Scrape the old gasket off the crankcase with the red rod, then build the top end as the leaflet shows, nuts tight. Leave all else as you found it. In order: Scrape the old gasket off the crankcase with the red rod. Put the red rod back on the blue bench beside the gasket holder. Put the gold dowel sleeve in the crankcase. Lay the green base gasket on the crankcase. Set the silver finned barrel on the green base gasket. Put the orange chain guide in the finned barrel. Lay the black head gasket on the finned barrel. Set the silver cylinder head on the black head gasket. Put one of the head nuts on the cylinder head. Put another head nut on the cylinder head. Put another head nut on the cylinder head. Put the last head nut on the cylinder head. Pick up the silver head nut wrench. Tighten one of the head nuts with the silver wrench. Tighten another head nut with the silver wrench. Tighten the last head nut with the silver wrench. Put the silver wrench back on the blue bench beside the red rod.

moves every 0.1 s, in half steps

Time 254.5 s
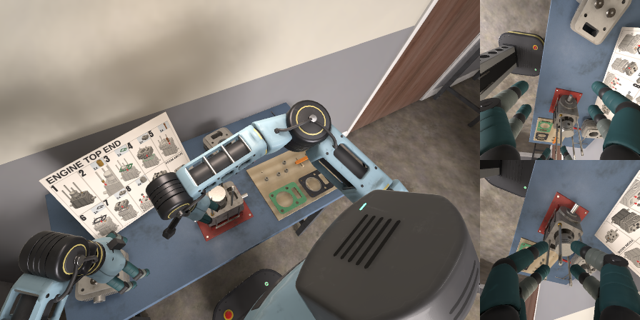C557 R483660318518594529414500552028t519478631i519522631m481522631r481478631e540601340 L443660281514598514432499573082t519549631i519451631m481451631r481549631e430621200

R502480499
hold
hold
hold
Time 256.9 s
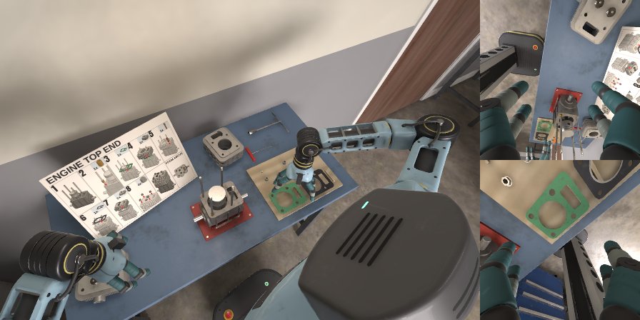C557 R560698350499598481594494468112t519434631i519566631m481566631r481434631e630620351 L444660282514598514432499573082t519549631i519451631m481451631r481549631e430621199

R599604532519610499500
R597600532517604498500e575530418
R588586527515588498500e554514436
R571566521511568499500
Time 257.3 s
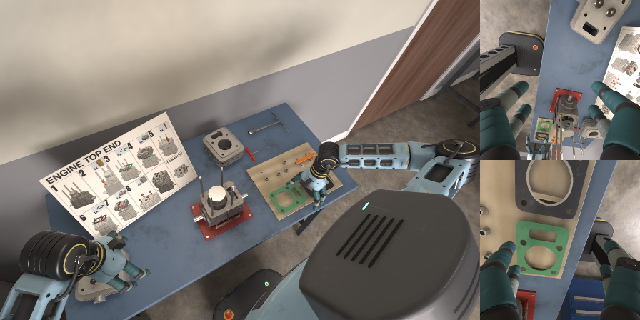C557 R573713354492599490566498425112t519434631i519566631m481566631r481434631e644627338 L443660281514598514432499573082t519549631i519451631m481451631r481549631e430621200

R546540514509540498500
R523518508504520499500
R508506502
hold
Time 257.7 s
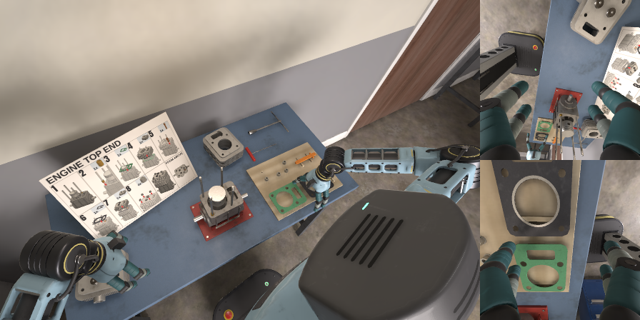C557 R578718357491599495551500414112t519434631i519566631m481566631r481434631e646627334 L443660282514598514432499573082t519549631i519451631m481451631r481549631e430621200

hold
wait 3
R499500498
hold
hold
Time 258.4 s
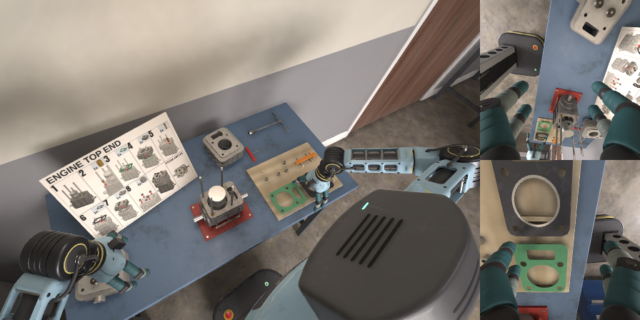C557 R578718357491599495551500414112t519434631i519566631m481566631r481434631e646627334 L443660282514598514432499573082t519549631i519451631m481451631r481549631e430621200

hold
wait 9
R500504500503500495500t500506500i500494500m500493500r500506500
R498508499507502489500t500513500i500488500m500487500r500512500
R499512498508502486500i500488500m500487500
